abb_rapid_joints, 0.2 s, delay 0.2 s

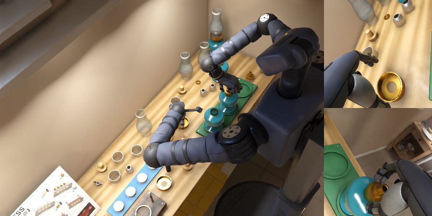R joints 85 25 -113 93 102 -98 -152, 417 -171 158, 0 0 -100, -78 -63 0, 50, tips 15 14 125, 23 79 125, 6 79 125, -10 40 66, -21 39 59. L joints 58 35 -92 93 41 -38 34, 527 67 66, 0 0 -100, -75 66 0, 96, tips 15 12 123, 23 -106 124, 6 -106 125, -10 -40 66, -21 -39 59. Torso joints 857. Base. Camera -246 708 1479, 50 -34 -79, -68 -73 -11
T_ROB_R: MoveAbsJ [85.1,25.5,-112.7,93.0,102.1,-98.2,-151.9], vmax, fine, tool0;
T_ROB_R: g_MoveTo 49.7;
T_ROB_R: Set_thumb [15.1,14.3,124.6];
T_ROB_R: Set_index [23.4,79.0,125.1];
T_ROB_R: Set_middle [6.0,79.1,125.0];
T_ROB_R: Set_ring [-10.1,40.4,65.6];
T_ROB_R: Set_little [-21.2,38.9,59.4];
T_ROB_L: MoveAbsJ [58.2,35.1,-92.4,92.6,40.9,-38.2,34.3], vmax, fine, tool0;
T_ROB_L: g_MoveTo 96.0;
T_ROB_L: Set_thumb [15.3,12.4,123.0];
T_ROB_L: Set_index [23.5,-106.2,123.9];
T_ROB_L: Set_middle [6.0,-106.4,125.1];
T_ROB_L: Set_ring [-9.8,-40.2,65.8];
T_ROB_L: Set_little [-21.5,-39.4,59.2];
Set_torso [856.9];
Set_base [0.0,0.0,0.0];

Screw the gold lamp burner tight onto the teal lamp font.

T_ROB_R: MoveAbsJ [85.0,25.6,-112.5,93.2,102.0,-97.9,-151.4], vmax, fine, tool0;
T_ROB_R: g_MoveTo 24.7;
T_ROB_R: Set_thumb [15.7,28.7,123.0];
T_ROB_R: Set_index [23.2,71.6,125.0];
T_ROB_R: Set_middle [6.0,71.8,124.2];
T_ROB_R: Set_ring [-10.1,40.4,63.6];
T_ROB_R: Set_little [-21.2,38.9,57.4];
T_ROB_L: g_MoveTo 95.9;
T_ROB_L: Set_thumb [14.9,12.8,122.6];
T_ROB_L: Set_index [23.4,-106.2,123.9];
T_ROB_L: Set_middle [6.0,-106.9,125.0];
T_ROB_L: Set_ring [-9.9,-40.0,65.3];
T_ROB_L: Set_little [-21.2,-39.3,58.7];
